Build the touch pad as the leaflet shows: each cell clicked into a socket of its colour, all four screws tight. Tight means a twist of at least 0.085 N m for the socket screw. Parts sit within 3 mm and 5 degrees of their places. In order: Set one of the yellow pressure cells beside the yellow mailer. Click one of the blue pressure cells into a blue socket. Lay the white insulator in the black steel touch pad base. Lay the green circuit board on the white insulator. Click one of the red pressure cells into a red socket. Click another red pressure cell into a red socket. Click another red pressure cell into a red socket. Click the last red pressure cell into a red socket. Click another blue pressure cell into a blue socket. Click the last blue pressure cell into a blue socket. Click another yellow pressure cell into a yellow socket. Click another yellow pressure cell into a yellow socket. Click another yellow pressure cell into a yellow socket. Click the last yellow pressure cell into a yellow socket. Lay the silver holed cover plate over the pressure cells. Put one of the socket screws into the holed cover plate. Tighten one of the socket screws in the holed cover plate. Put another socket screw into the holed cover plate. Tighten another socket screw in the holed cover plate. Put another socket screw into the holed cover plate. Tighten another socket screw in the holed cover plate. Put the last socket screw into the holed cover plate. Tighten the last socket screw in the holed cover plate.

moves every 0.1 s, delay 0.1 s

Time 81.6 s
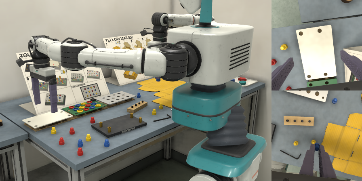C518 R527598602500600501563500578012e586538648 L405617554501600500431501572128e451550494

L500502500500500500500
hold
hold
L500501500
L500502500
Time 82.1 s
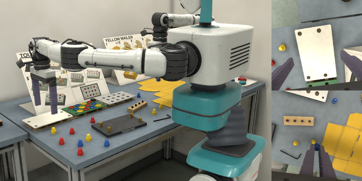C518 R527598602500600500563500578012e586538648 L405618554501600500431501572128e451550494

L500503501
L501504501
L501506501
L501506501
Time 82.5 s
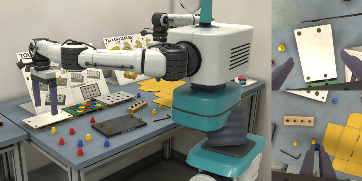C518 R527598602500600501563500578012e586538648 L405619554501600499431501572128e451551495

L502505501
L502505501
L501506500500499500500
L501506500
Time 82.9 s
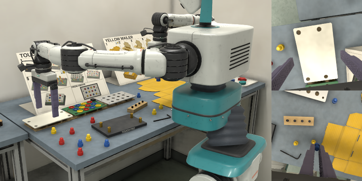C518 R527598602500600501563500578012e586538648 L405622554501600500431501572128e451552494

L501506500500500500497
L500506500
L500506500
L500506501
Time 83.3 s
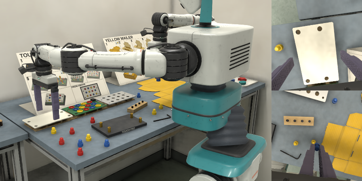C518 R527598602500600501563500578012e586538648 L406624554501600499431501572127e451554494

L500506501
L500506500
L500505500
L500505500
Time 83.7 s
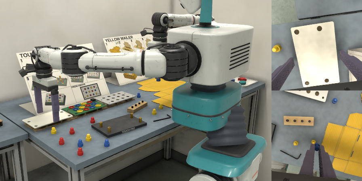C518 R527598602500600501563500578012e586538648 L406627555501600500431501572125e451555495

L500505500500500500503
L500505500
L499504500
hold
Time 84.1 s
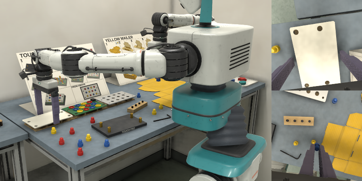C518 R527598602500600501563500578012e586538648 L406629555501600500431501572125e451556495

L500500500500500500496
hold
hold
hold
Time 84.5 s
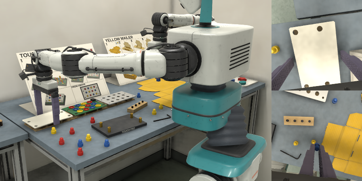C518 R527598602500600501563500578012e586538648 L406629555501600499431501572125e451556495

hold
L500500500500500500493
hold
L500500500500500500493
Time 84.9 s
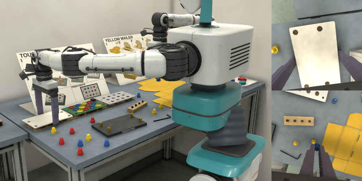C518 R527598602500600501563500578012e586538648 L406629555501600500431501572117e451556495

hold
L500500500500500500493
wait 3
L501496500
L501490500
L501481499
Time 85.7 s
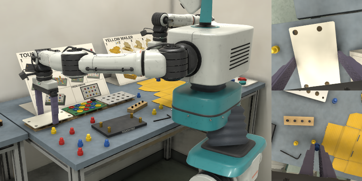C518 R527598602500600501563500578012e586538648 L406628555501600500431501572111e451555495

L503474498
L509473497
L517477496500501500500e498486484
L526485496
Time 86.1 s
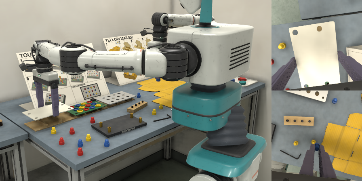C518 R527598602500600500563500578012e586539648 L409618554500600500431500572111e450550489

L534493495499502499500
L538497496
L538499496500502499500
L539498496500502499500
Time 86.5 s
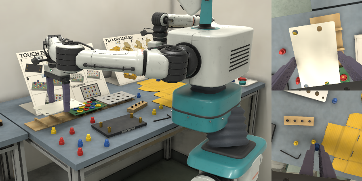C518 R527598602500600500563500578012e586539648 L423615552500600499432500574111e449549480

L540497495500502499500
L539498494500502499500e500496489
L539499494500502499500
L540500494500502499500
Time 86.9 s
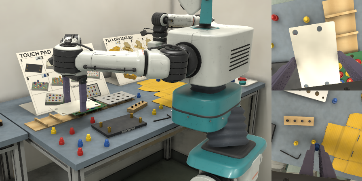C518 R527598602500600500563500578012e585538648 L440614549500600499435500576111e450547475

L540500493
L539498494500502499500
L539497495
L539497496499502499500
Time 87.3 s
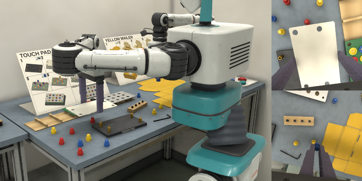C518 R527598602500600500563500578012e586538648 L456614547500600500436500577111e450548472

L538499496499502499500e500495506
L536504495
L534509495500501499500
L526515495500502499500
